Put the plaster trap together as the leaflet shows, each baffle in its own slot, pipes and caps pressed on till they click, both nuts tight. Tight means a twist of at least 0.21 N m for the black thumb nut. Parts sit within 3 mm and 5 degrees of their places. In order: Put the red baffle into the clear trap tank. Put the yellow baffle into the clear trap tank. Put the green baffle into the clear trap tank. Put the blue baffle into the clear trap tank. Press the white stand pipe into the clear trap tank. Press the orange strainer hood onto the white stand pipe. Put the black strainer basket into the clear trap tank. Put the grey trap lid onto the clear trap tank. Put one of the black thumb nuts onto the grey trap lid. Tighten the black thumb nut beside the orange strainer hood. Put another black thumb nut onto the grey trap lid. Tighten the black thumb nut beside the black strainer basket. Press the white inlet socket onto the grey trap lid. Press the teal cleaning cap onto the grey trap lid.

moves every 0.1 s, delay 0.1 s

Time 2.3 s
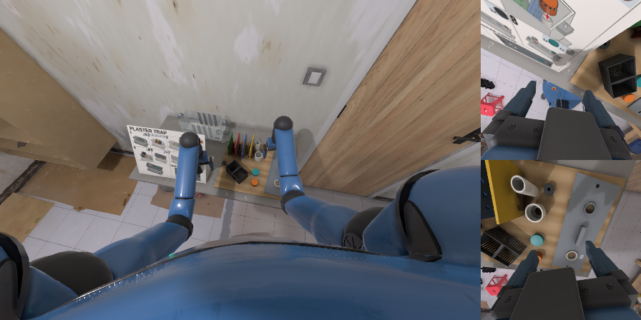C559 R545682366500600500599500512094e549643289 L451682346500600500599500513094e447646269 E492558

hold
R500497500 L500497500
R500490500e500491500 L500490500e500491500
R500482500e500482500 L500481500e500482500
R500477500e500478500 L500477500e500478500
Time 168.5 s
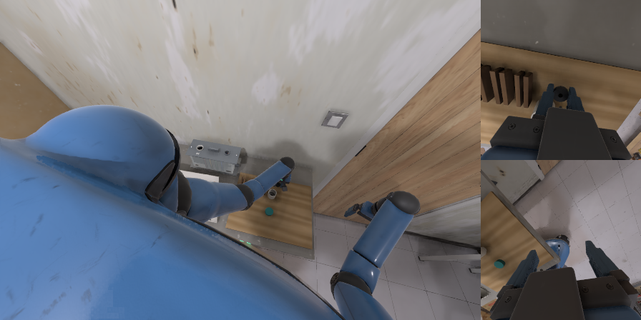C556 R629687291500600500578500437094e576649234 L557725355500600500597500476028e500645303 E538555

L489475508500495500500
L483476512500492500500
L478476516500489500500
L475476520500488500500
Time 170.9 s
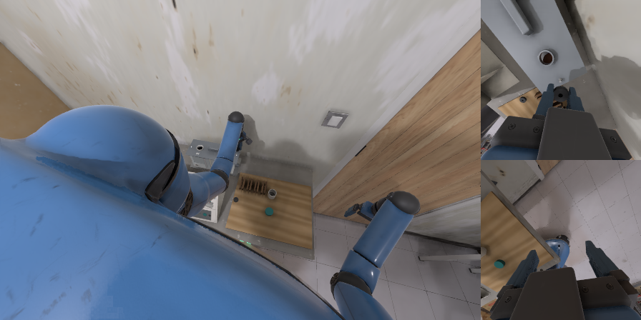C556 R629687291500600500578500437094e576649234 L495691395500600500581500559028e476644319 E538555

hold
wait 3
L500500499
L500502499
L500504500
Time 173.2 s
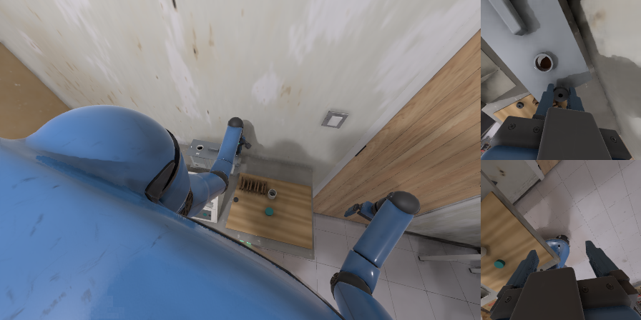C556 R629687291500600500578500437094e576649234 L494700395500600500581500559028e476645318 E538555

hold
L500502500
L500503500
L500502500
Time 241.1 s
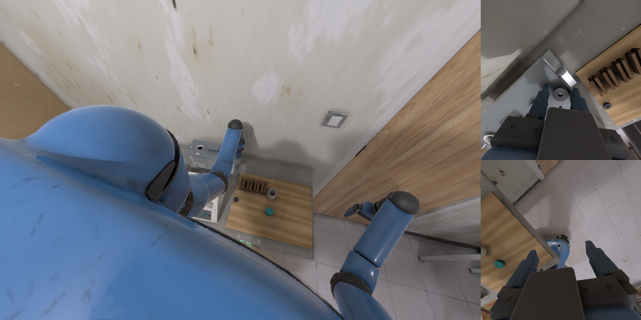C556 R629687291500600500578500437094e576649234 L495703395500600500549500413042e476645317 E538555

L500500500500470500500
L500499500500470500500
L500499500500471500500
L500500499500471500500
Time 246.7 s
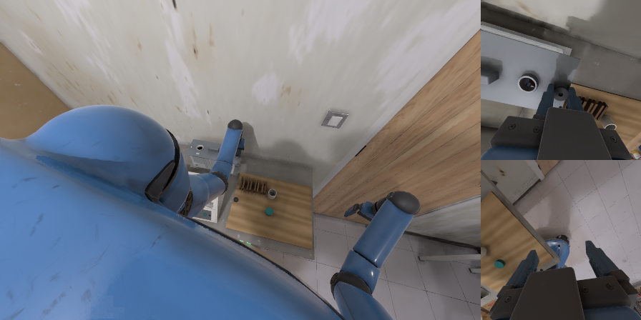C556 R629687291500600500578500437094e576649234 L495703395501600500598499483027e476645317 E538555

L500499500500514500500
L500499500500514500500
L500499500500515500500
L500499500500515500500
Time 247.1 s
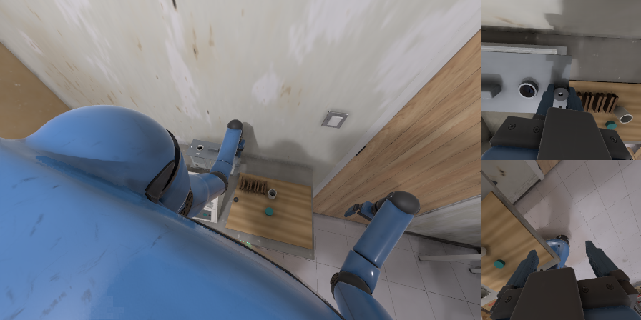C556 R629687291500600500578500437094e576649234 L495703395501600500591499458027e476645317 E538555

L500499500501515500500
L500499500501515500500
L500499500500515500500
L500499500500515500500
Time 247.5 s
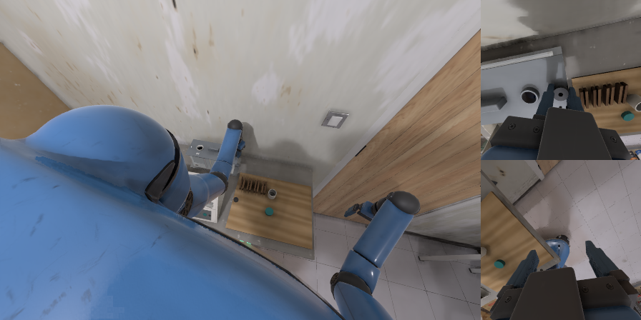C556 R629687291500600500578500437094e576649234 L494703395501600500580499441027e476645317 E538555

L500499500500512500500
hold
hold
L500499500500502500500
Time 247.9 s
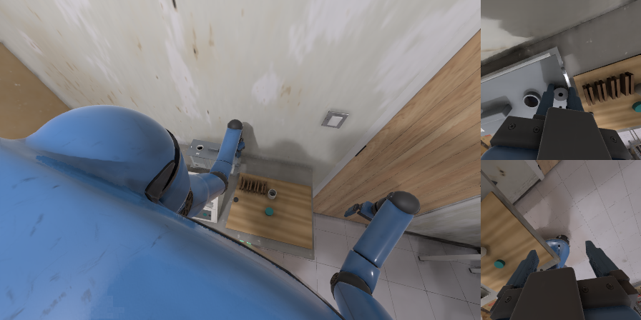C556 R629687291500600500578500437094e576649234 L494703395501600500571499430027e476645317 E538555

L500499500501514500500
L500499500501528500500
L500499501500535501500
L500499501500536501500
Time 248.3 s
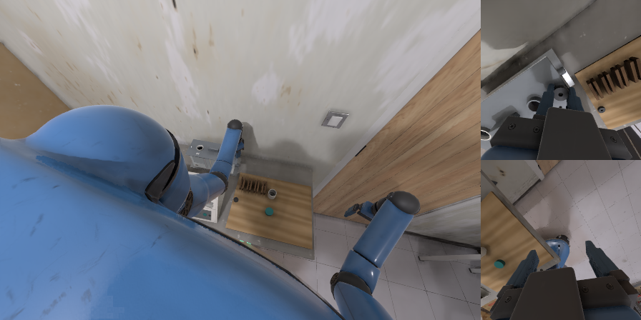C556 R629687291500600500578500437094e576649234 L495703395501600500548499412027e476645317 E538555

L500499500501536500500
L500499500501536500500
L500499500501536500500
L500499500501536500500
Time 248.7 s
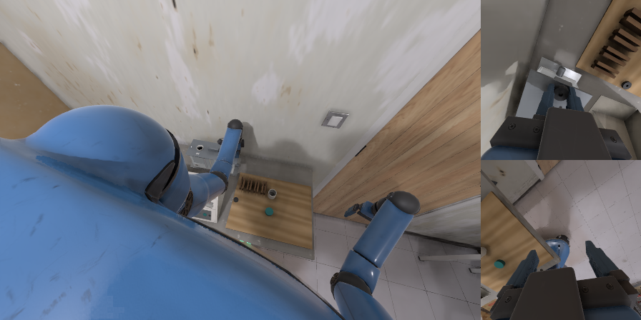C556 R629687291500600500578500437094e576649234 L495703395500600500495500400027e476645317 E538555

L500499500501536500500
L500499500501536500500
L500499500501536500500
L500499500501536500500
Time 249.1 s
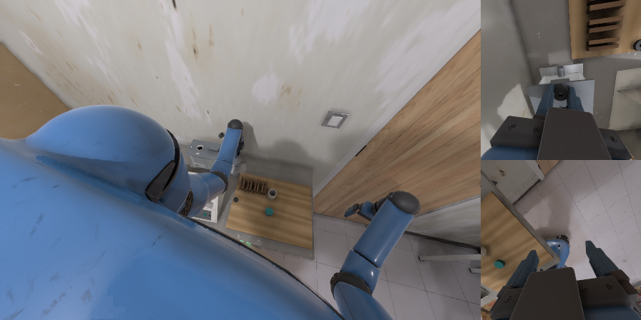C556 R629687291500600500578500437094e576649234 L495703395500600500443500418027e476645318 E538555

L500499500501536500500
L500499500501536500500
L500499500501534500500
L500499500501522500500
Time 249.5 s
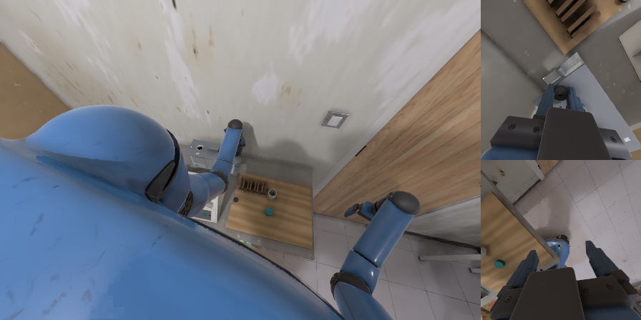C556 R629687291500600500578500437094e576649234 L495703395500600500408500461027e476645318 E538555

L500499500500508500500
hold
hold
L500500500500500500515
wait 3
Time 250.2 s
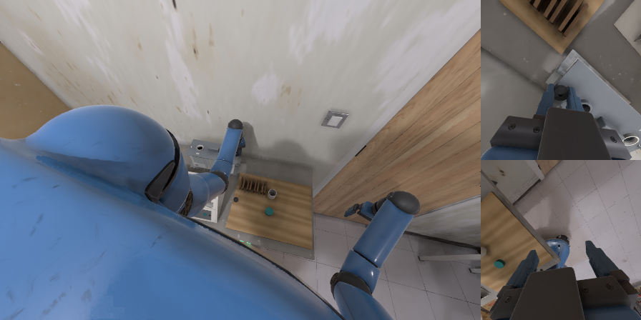C556 R629687291500600500578500437094e576649234 L495703396500600500404500473027e476645318 E538555

hold
hold
hold
hold
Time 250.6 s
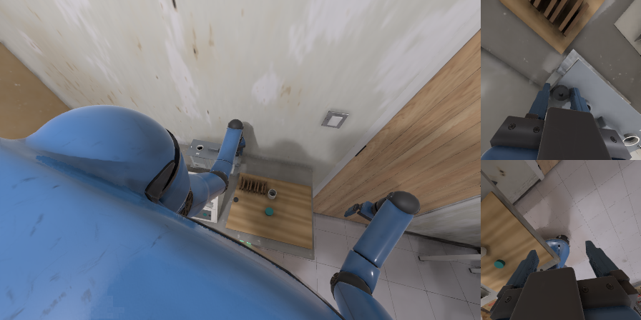C556 R629687291500600500578500437094e576649234 L495703396500600500404500473042e476645318 E538555

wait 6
L500499499500494500500
L500499499500482500500
L500500499500473500500
L500500500500470500500
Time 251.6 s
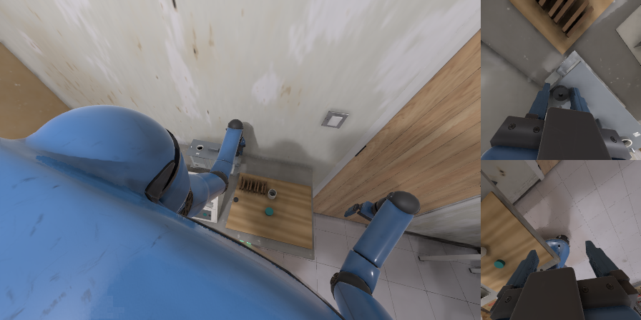C556 R629687291500600500578500437094e576649234 L495703395500600500410500456042e476645318 E538555

L500499500500470500500
L500499500500470500500
L500500499500470500500
L500500499500470500500
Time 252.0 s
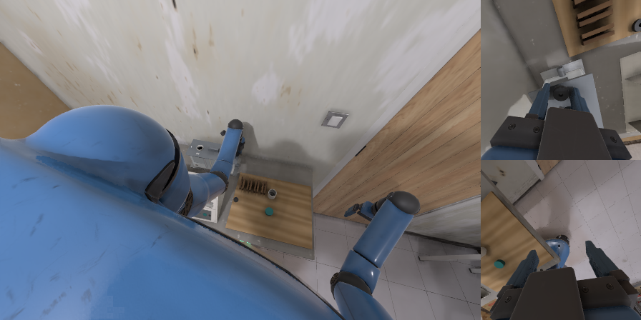C556 R629687291500600500578500437094e576649234 L495703396500600500435500424042e476645318 E538555

L500500500500471499500
L500499500500471499500
L499499500500470500500
L500500500499470500500
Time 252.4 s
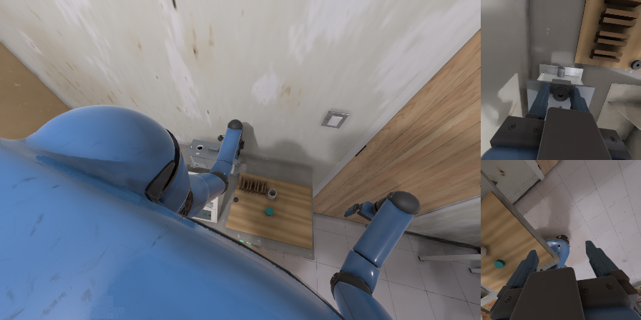C556 R629687291500600500578500437094e576649234 L495703396501600500476500403042e476645317 E538555

L500500500499470500500
L500499500500470500500
L500500499500470500500
L500500499500470500500
